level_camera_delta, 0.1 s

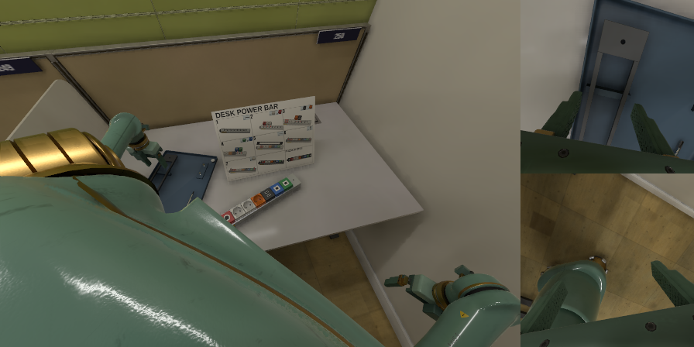R 436 622 -12, 0 100 0, 80 0 -61, 110. L -449 601 460, 1 100 -1, 99 -1 -14, 65. Base. Head 37 56. Camera 1423, 0 83 56, 100 0 0

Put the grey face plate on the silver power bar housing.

L501500500500500500500 B500500500
